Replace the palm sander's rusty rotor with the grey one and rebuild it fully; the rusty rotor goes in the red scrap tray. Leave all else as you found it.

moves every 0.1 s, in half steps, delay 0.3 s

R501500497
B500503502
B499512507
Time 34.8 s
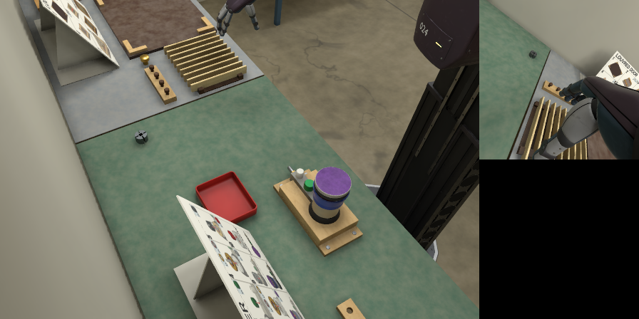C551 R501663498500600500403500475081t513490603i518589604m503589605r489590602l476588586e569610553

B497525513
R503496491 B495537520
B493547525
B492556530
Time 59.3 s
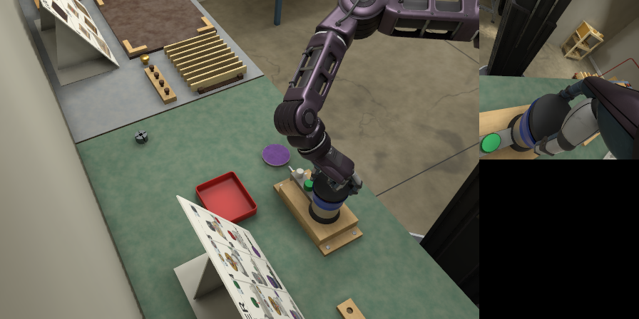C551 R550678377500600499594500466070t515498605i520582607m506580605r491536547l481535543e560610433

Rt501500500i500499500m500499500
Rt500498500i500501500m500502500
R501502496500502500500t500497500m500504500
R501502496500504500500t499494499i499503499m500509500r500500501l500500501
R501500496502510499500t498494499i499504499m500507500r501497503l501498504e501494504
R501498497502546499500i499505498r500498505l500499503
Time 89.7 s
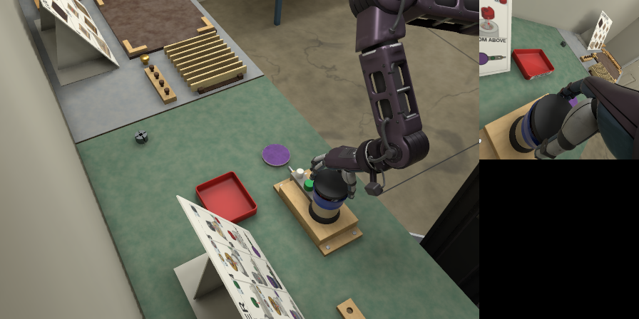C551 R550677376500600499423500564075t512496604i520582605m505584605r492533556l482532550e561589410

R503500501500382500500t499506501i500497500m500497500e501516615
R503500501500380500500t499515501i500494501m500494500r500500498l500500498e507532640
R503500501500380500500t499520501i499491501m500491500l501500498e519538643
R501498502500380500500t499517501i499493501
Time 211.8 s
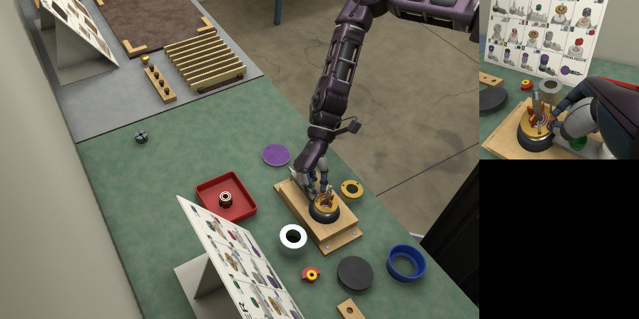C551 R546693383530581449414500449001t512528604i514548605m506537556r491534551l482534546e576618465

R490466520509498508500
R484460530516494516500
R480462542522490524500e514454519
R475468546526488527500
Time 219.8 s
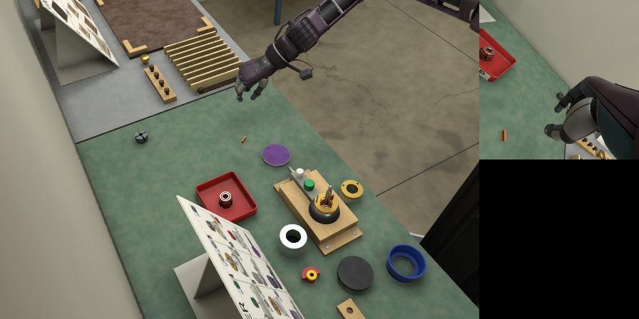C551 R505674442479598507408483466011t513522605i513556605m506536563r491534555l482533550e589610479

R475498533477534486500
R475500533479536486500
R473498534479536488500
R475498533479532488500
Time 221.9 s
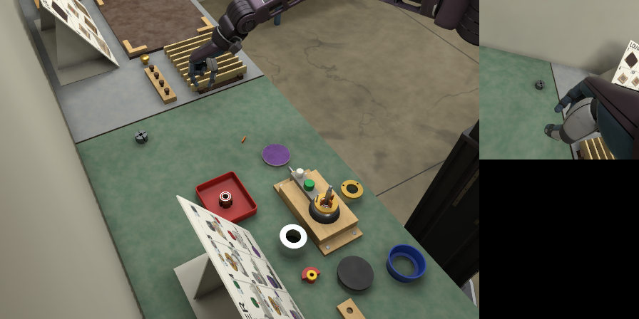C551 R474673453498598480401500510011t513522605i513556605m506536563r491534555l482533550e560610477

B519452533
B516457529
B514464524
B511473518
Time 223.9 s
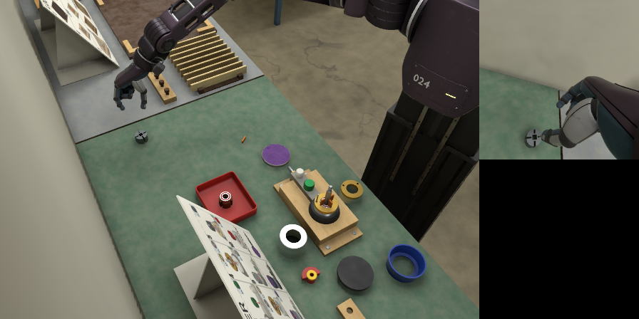C551 R432687442502598479400500492030t513510605i513569605m506536563r491534555l482533550e509614476

hold
hold
R504496499
hold
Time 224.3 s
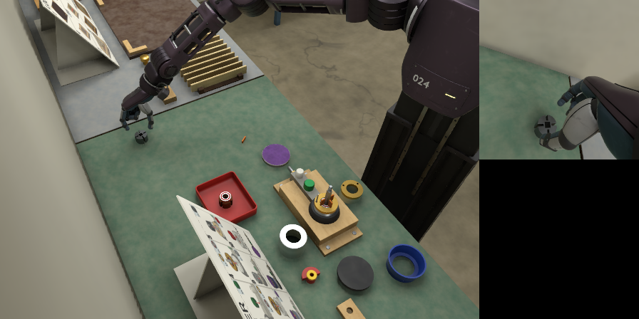C551 R432702442502598479400500492032t513508605i513570605m506536563r491534555l482533550e508622470

hold
R501512496500492500500
R498526494500484500500
R501534496500484500500
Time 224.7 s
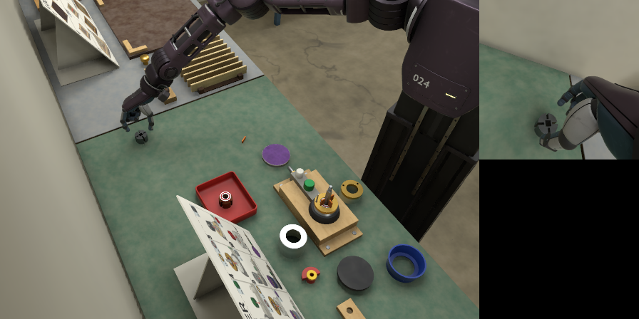C551 R432703443502598480400500492032t513508605i513570605m506536563r491534555l482533550e508622469

R501528497
R504516499
hold
hold
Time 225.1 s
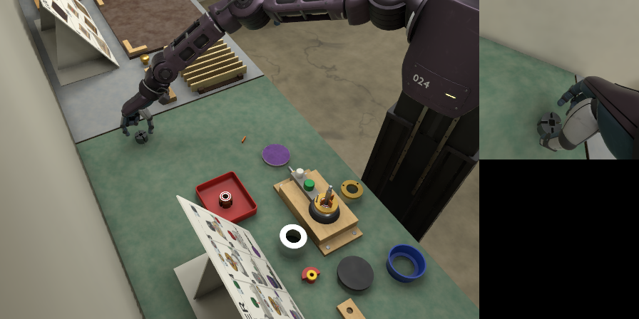C551 R431708442503598480401500484032t513508605i513570605m506536563r491534555l482533550e508630466

Rt500505500i500495500
hold
Rt500505500i500495500
Rt500504500i500495500
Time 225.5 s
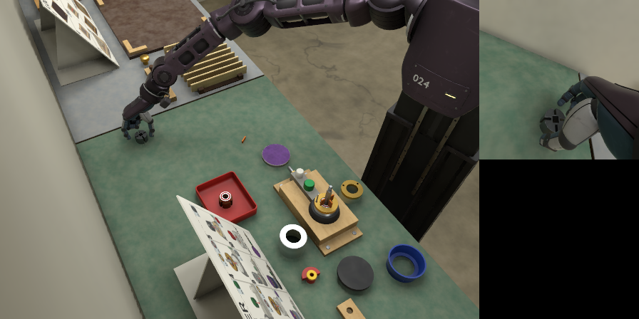C551 R431709442503598480401500484032t513508605i513570605m506536563r491534555l482533550e509631466

R504498499t500504500i500495500
Rt500501500i500495500
Rt500499500i500496500
Ri500496500
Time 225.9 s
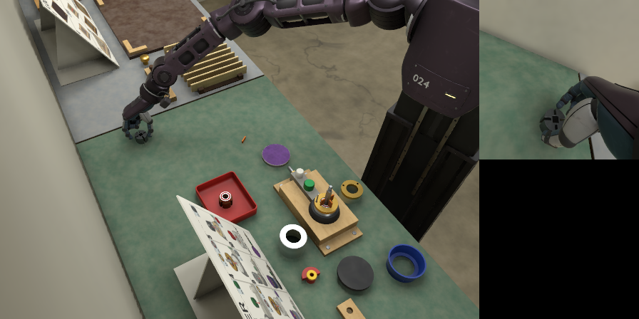C551 R431709442503598480401500484023t513514605i513563605m506536563r491534555l482533550e509631466

Ri500496500
Ri500495500
Rt500505499i500497499m500500499
Rt500510499i501493498m500500497r500500498l501500498
Rt500511499i501492498
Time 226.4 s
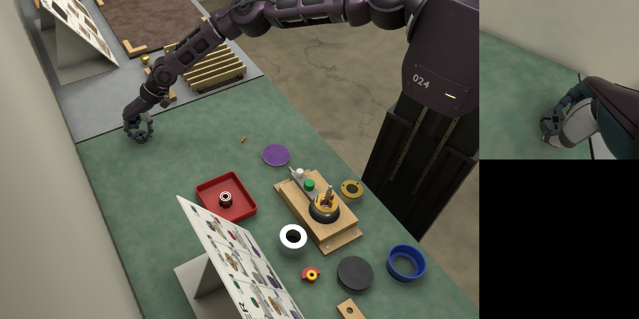C551 R431709442503598480401500484021t513513605i513557606m506536563r491534555l482533550e509631466

Ri501491498m500500497r500500497
Rm500500497l501500498
Rr500500498
Rt501510498m500500497r500500498l500500498
hold
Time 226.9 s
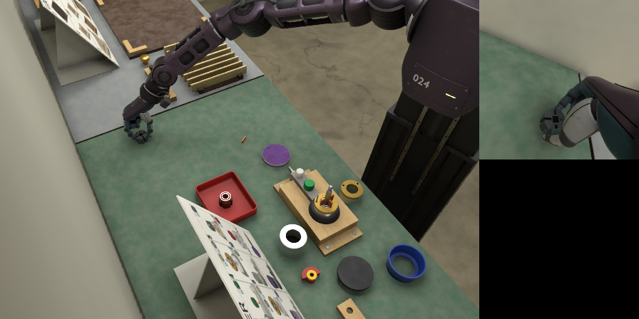C551 R431709442503598480401500484019t513515605i513557605m506537559r491534553l482533548e509631466

Rm500500497r500500498l500500498
hold
R506496498m500500498r500501498l500501498
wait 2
R504496499m500501499r500501499l500501499
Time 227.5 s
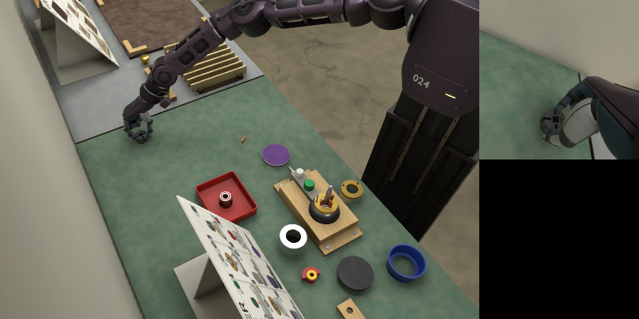C551 R431709442503598480401500484019t513515605i513557605m506537554r492533550l482533545e509631466

hold
hold
R504496499
R504492499r500501499
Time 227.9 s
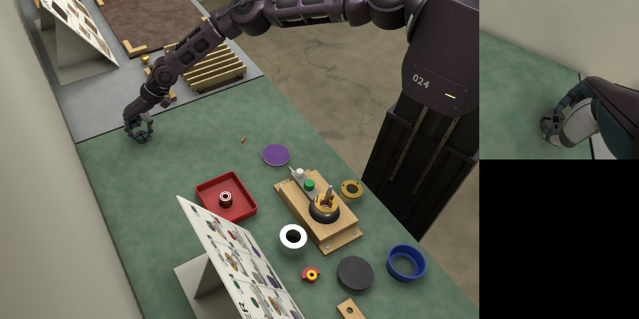C551 R432709442503598480401500484019t513515604i513557605m506537553r492535548l482534543e509631466

R504476499500498500500
R504452499500492500500
R503418497498484501500
R504390499500476500500
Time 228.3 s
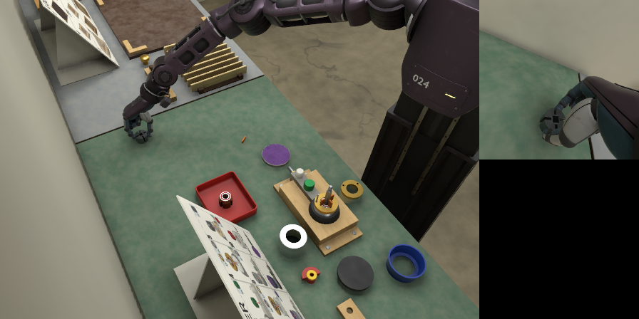C551 R432708442503598480401500484019t513515604i513557605m506538553r492536547l482535543e509630467

R504372499500472500500
R507368496500468500500
R518374484500466500500
R531386471500462500500
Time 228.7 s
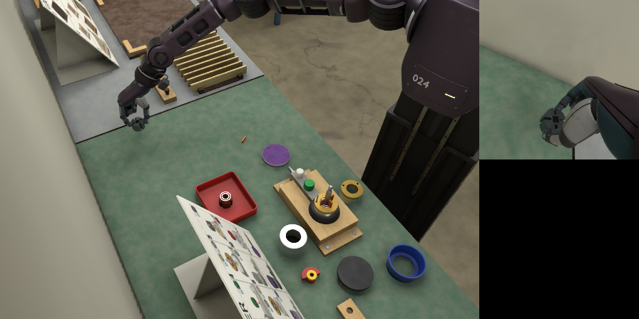C551 R431693442505598480404500473019t513515604i513557605m506538553r492536547l482535543e509623473

R546414460500458500500
R556442453500456500500
R567470441499456498500
R577486431499456498500
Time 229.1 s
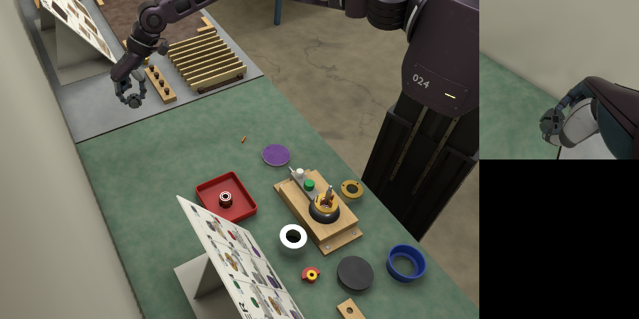C551 R435671439509598482412500452019t513516604i513557605m506538553r492536547l482535543e512614480

R585494424499454498500
R588498426500454500500
R587498424499456498500e497496499
R587498424499456498500e491496492
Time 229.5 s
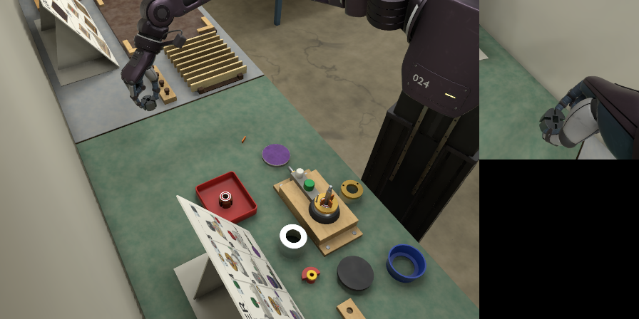C551 R450665426515598487433500426019t513516604i513557605m506538553r492536547l482535543e514612484

R588498421499456498500e489498485
R589500423500456500500e488502483
R587500424500456500500
R589498423499454498500
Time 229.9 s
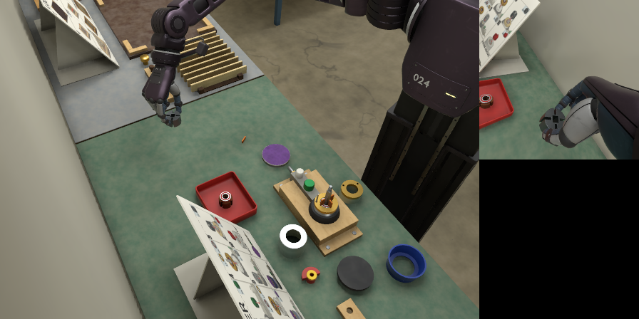C551 R464665414518598491453500412019t513516604i513557605m506538553r492536547l482535543e514611483

R587498424499456498500
R587498424499456498500
R587500424500456500500
R588500426500456500500e476506445
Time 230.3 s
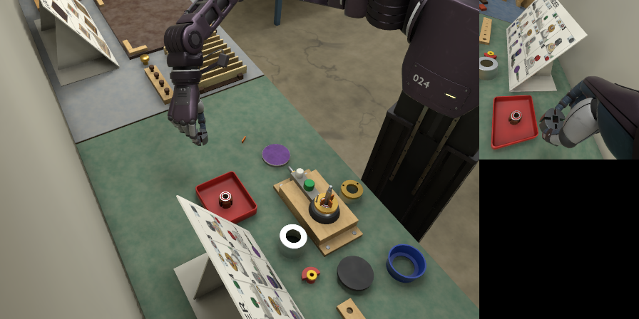C551 R481665400520598496481500402019t513516604i513557605m506538553r492536547l482535543e511612479

R589498425500456500500e475506436
R584498429499458498500e477504434
R556498453500472500500
hold
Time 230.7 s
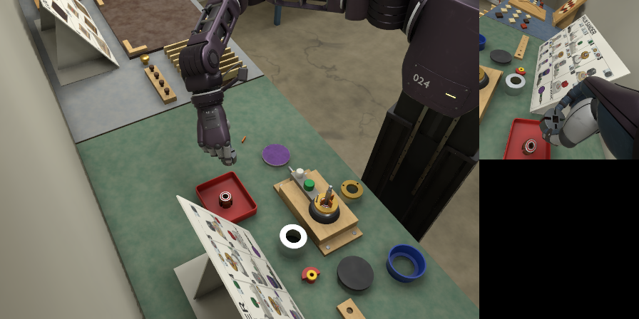C551 R497665386520598503510501401019t513516604i513557605m506538553r492536547l482535543e507613470

R506498498
hold
hold
hold
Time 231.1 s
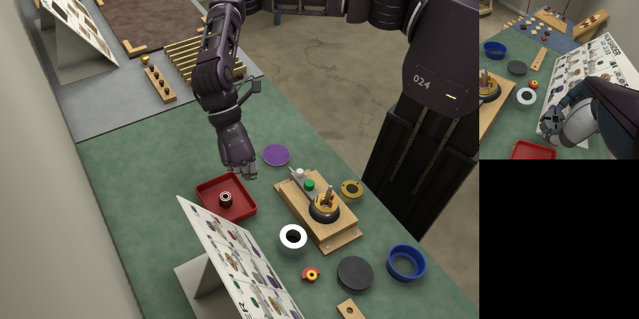C551 R506665378519598506526501403019t513516604i513557605m506538553r492536547l482535543e503614461

hold
R502500499
hold
hold
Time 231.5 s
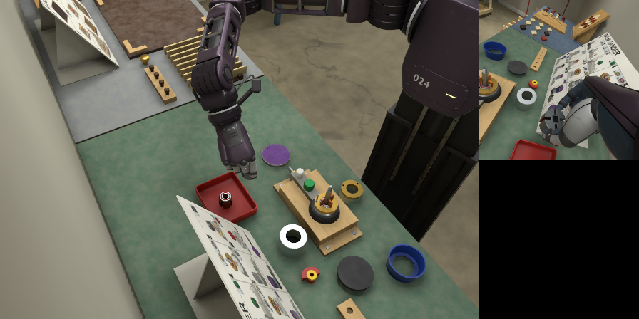C551 R506665378519598506526500403019t513516604i513557605m506538553r492536547l482535543e504614461

hold
B499503498
B496511492
B492524484
B488537476
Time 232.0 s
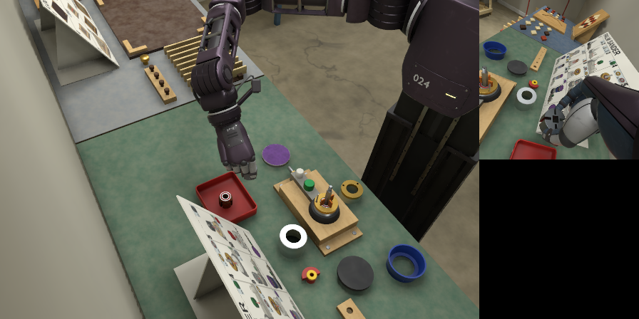C551 R505666378519598506526500403019t513516604i513557605m506538553r492536547l482535543e504614461

B484547469
B482555463
B481559460
B481562458
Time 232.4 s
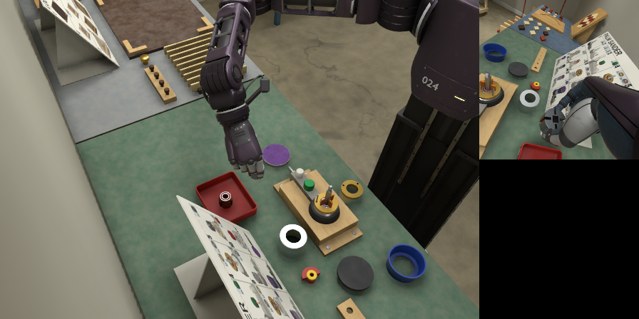C551 R511666379520598505522500402019t513516604i513557605m506538553r492536547l482535543e513614461

B480562458
B482558461
B484551466
B486542472
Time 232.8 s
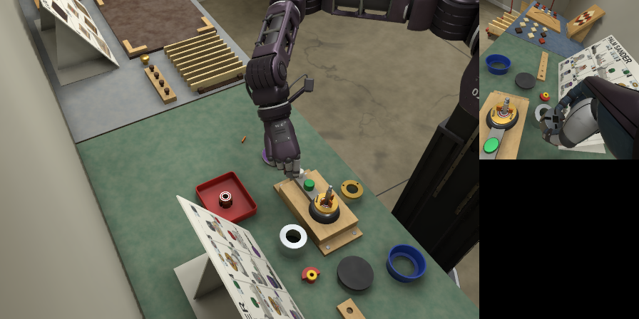C551 R530666379520598502511500401019t513516604i513557605m506538553r492536547l482535543e541614461

B489530479
B494518488
hold
hold
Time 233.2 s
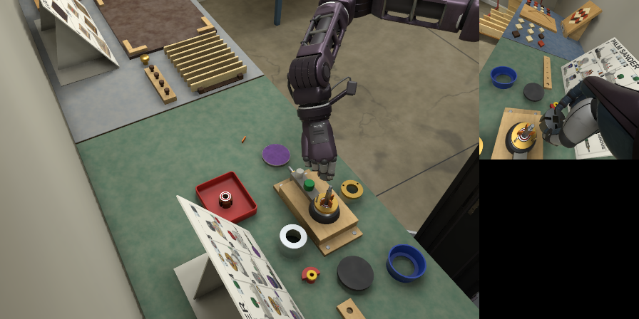C551 R548665377520598500500501400019t513516604i513557605m506538553r492536547l482535543e569614458

hold
hold
hold
R511494494501498504500
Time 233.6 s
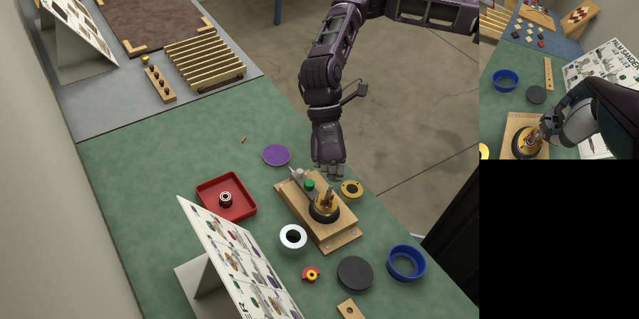C551 R549666377520598500498500400019t513516604i513557605m506538553r492536547l482535543e570614457

R511498494500496506500
R510516497
R506534498501498502500
R504530499
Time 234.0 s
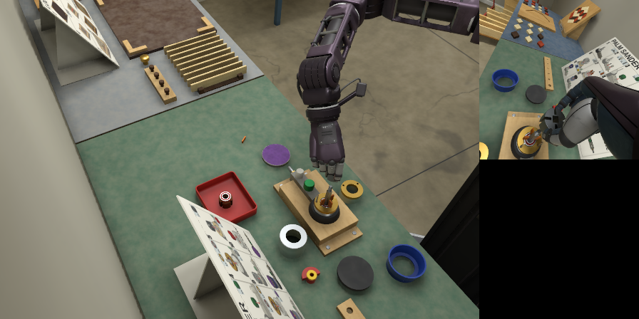C551 R550665376519598500499501400019t513516604i513557605m506538553r492536547l482535543e570614457

hold
hold
hold
hold
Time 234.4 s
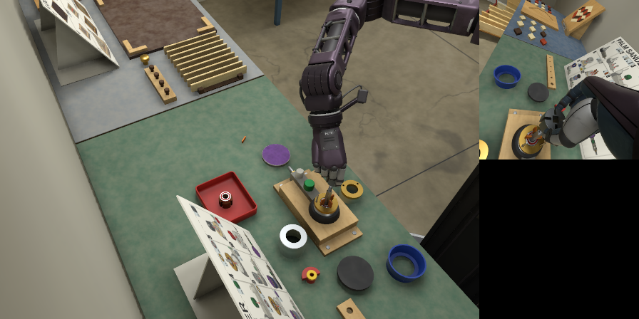C551 R550670376518598501500501400019t513516604i513557605m506538553r492536547l482535543e570616456

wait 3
R502498499
hold
hold
R502506499498500501500
R503514501
R503520503497500503500
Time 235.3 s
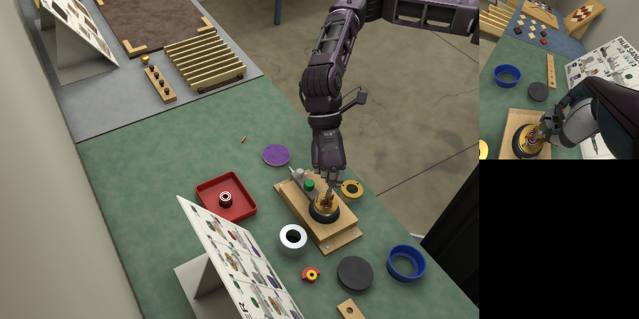C551 R550670376518598501500501400019t513516604i513557605m506538553r492536547l482535543e570616457

R501518504
R503512501
hold
hold
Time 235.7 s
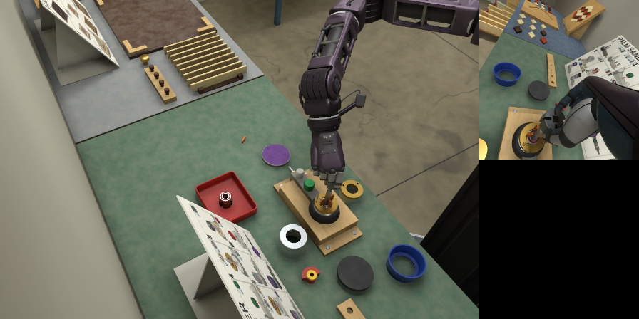C551 R550674377517599499500499400019t513516604i513557605m506538553r492536547l482535543e571617457

hold
R502502499
R502506499499500503500
hold
R504504499
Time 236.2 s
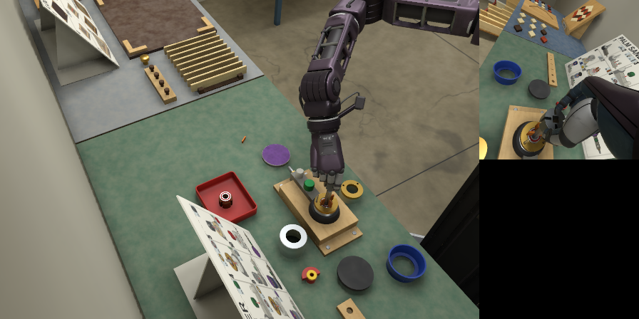C551 R550675377516599499500499400019t513516604i513557605m506538553r492536547l482535543e571617457

hold
R501502497
R501502497
R501504497
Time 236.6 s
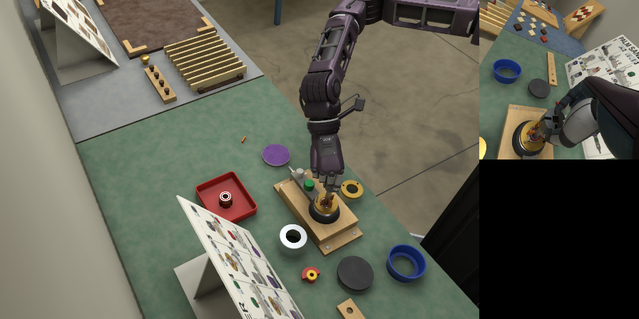C551 R550676377515599498500498400019t513516604i513557605m506538553r492536547l482535543e571618457

R504508499
R502512499
R502514499
R502514499
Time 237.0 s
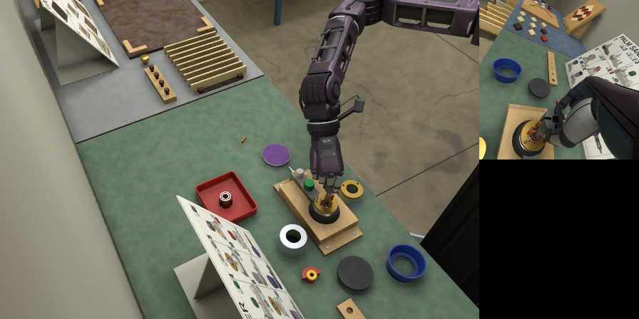C551 R550677377515599498500498400019t513516604i513557605m506538553r492536547l482535543e571618457

R504510499
R503506497
R503502497
R502502499
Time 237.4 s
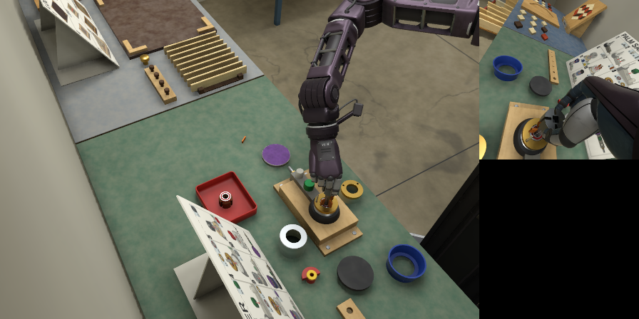C551 R550680377516599498500498400019t513516604i513557605m506538553r492536547l482535543e571619457

R502504499
hold
hold
hold
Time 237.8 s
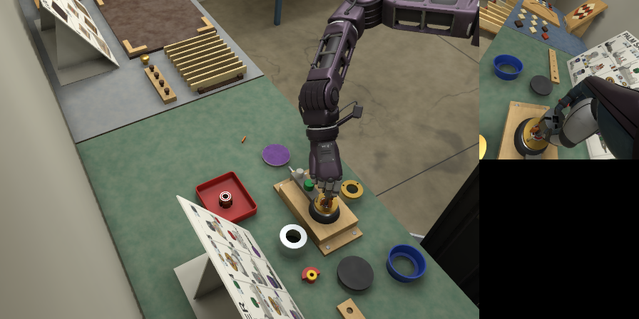C551 R550680377515599498500498400019t513516604i513557605m506538553r492536547l482535543e571620457

R504508499
R504516499
R502522499
R502520499
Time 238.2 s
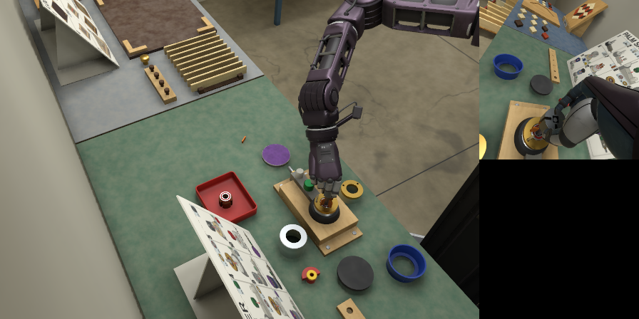C551 R550681377515599498500498400019t513516604i513557605m506538553r492536547l482535543e571620456

R501516497
R501510497
R502506499
R504504499
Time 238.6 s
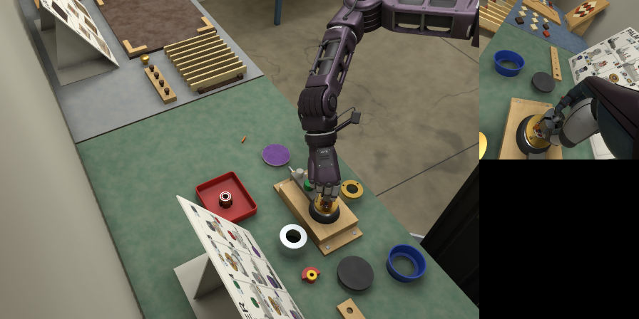C551 R550685377516599498500498400019t513516604i513557605m506538553r492536547l482535543e570622456

R504504499
hold
R502502499
hold
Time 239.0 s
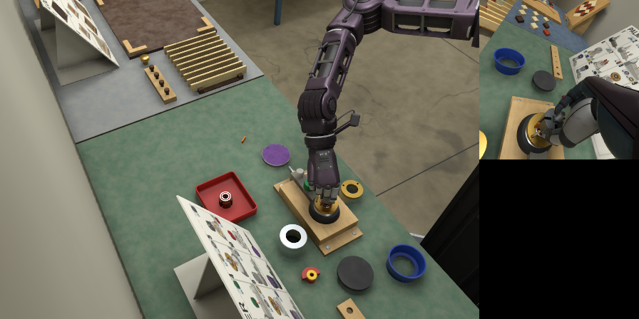C551 R550687377515599498500498400019t513516604i513557605m506538553r492536547l482535543e570622455

hold
hold
hold
hold
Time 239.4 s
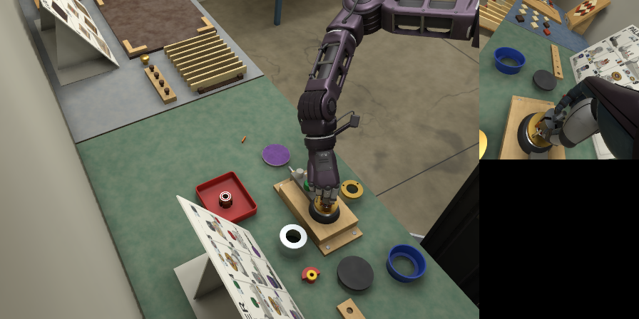C551 R550687377515599498500498400019t513516604i513557605m506538553r492536547l482535543e570623455

hold
R502504499t499509499
R502512499
R503518497
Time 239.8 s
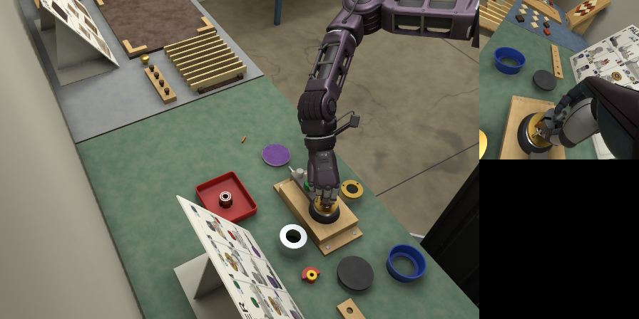C551 R550687377515599498500498400019t513516604i513557605m506538553r492536547l482535543e570623455

R503518497
R501514497
R502510499500500500500t502509499
hold
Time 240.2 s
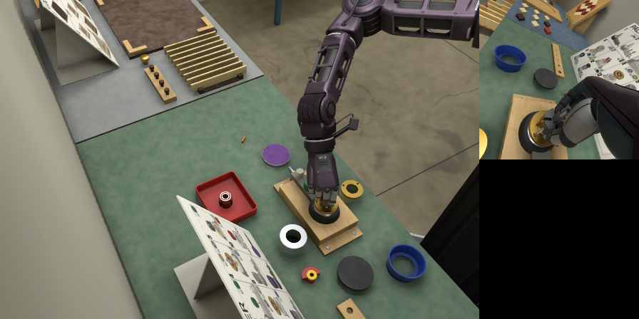C551 R550690377516599498500498400019t511515605i513557605m506538553r492536547l482535543e570624455

hold
R502500499
hold
hold
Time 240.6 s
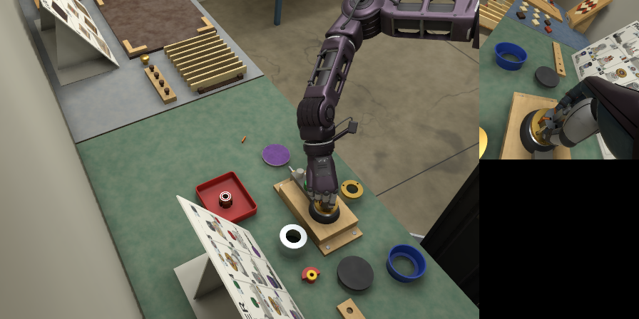C551 R550692377516599498500498400019t512515605i513557605m506538553r492536547l482535543e570625454

hold
hold
R502500499
hold
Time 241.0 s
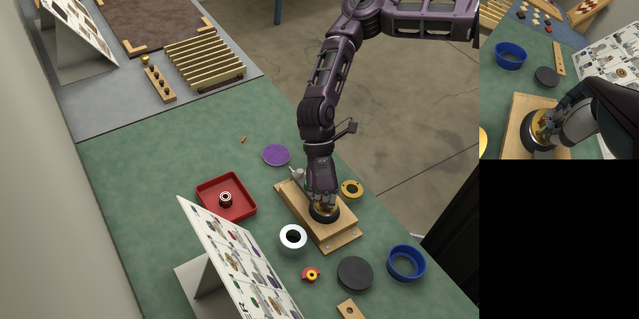C551 R550692377516599498500498400019t513515605i513557605m506538553r492536547l482535543e570625454

hold
R502502499t500505499i501495499
Rt499500500i500499500
Rt500498500i500502500
Rt500496500i500504500
Rt500492500i500511500m500499502r500500501l500500501
Rt500495500m500499506r500497503l501499504
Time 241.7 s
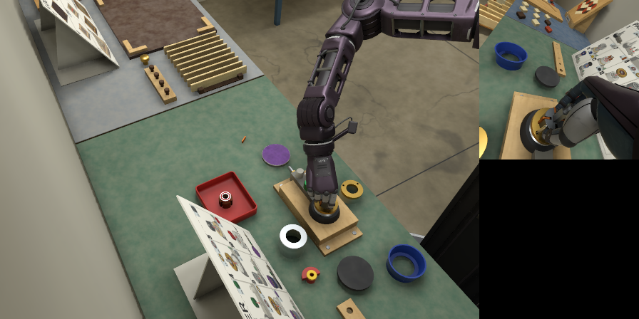C551 R550692377516599498500498400021t513515605i513558605m506538553r492536547l482535543e570625454

Rt500498500i500506500m500499507r500498505l500499503
Rt500501500r500499503l501498503
R504478499m499500504r500500502l500499503e500484506
R502442499r500500502l500499503e500468513
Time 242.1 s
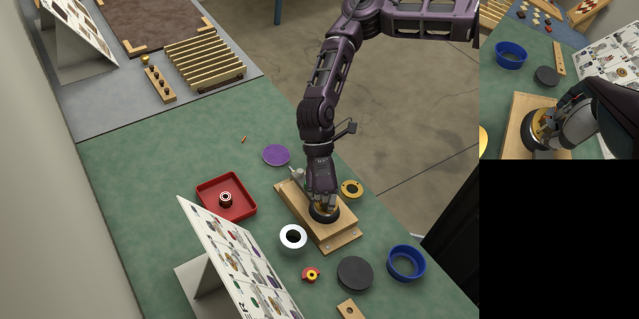C551 R550692377516599498500498400031t512509605i513567606m506537555r492535548l482534544e570625454

R501416502500502500500t500512500i500488500m500500502r500500504l500500503
R497412505503506501500
R490432516508514504500t500511500i500492500
R479462526510526505500i500495500
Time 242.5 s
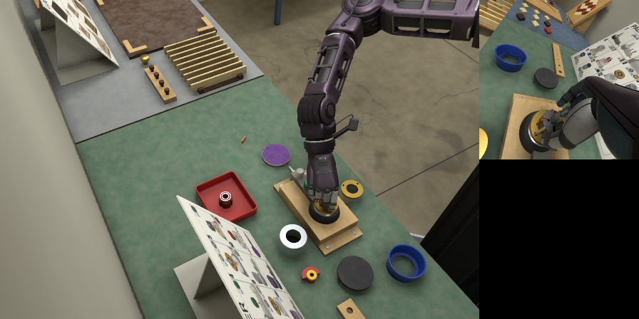C551 R550688377516599498500498400030t512509605i513569605m505536561r492533552l482533548e570622455

R474488536513536506500t500501499i500496499
R470498539515540508500t501506498i501491498m500500499r500500499l500500499
R470498539516538510500t500501500i500499500m500501500r499500500l501500500
R469498539516538510500
